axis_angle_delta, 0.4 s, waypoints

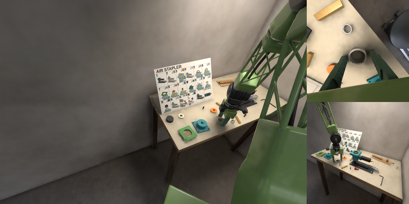R 659 34 13, 0 0 -100, -97 -25 0, 65. Base. Head 23 45. Camera 14 227 692, 65 28 -71, 40 -92 0

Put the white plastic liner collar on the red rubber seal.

position: 0.0 0.0 -0.1; rotation: 0.07 0.87 0.48 0.1; gripper: 2.5
